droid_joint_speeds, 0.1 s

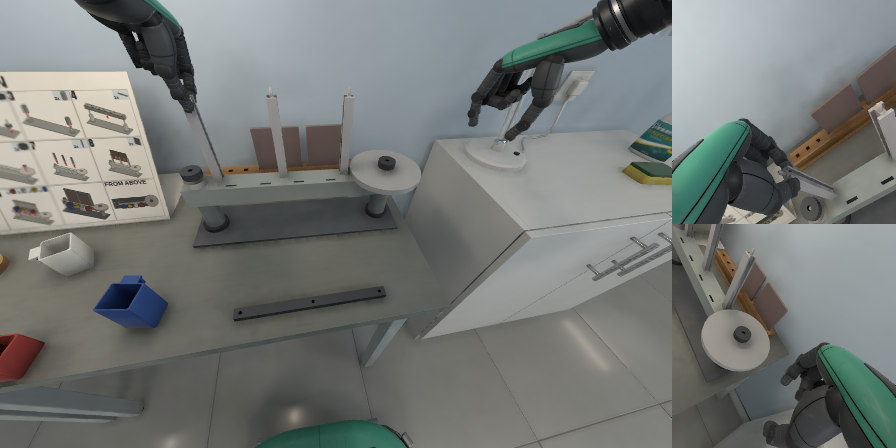R joints 75 56 -15 99 80 -101 -7, 553 -325 253, 0 0 -100, 83 55 0, 29, tips 15 16 124, 15 77 126, 6 44 74, -10 40 66, -21 39 60. L joints 115 43 -68 98 66 -94 50, 612 158 273, 3 3 -100, -100 -2 -3, 0, tips 18 -37 124, 18 -59 125, 6 -45 63, -10 -43 56, -21 -42 50. Torso joints 117. Base. Head -8 30. Camera 221 -13 404, 67 -12 -74, -13 -99 4

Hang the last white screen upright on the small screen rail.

[0.00, 0.00, 0.00, 0.00, 0.00, 0.00, 0.00, 0.70, 0.000, 0.000, 0.000, 0.000, 0.000, 0.000, 0.000, 0.000, 0.000, 0.000, 0.000, 0.000, 0.000, 0.000, 0.000, -0.03, 0.02, 0.00, 0.04, -0.01, 0.01, 0.02, 1.00, 0.000, 0.000, 0.000, 0.000, 0.000, 0.000, 0.000, 0.000, 0.000, 0.000, 0.000, 0.000, 0.000, 0.000, 0.000, 0.000, 0.000, 0.000, 0.00, 0.00, 0.00]
